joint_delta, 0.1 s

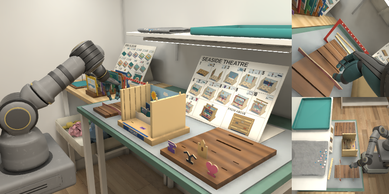R joints 10 55 72 91 -92 66 83, 518 282 85, 0 -1 -100, 100 0 0, 18, tips 13 24 104, 18 54 105, 4 54 105. Torso joints 474. Base. Camera -33 -779 445, 55 78 -29, 81 -58 -2

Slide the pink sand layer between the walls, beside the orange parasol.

R450539457488456486547500t500500500i500500500m500500499
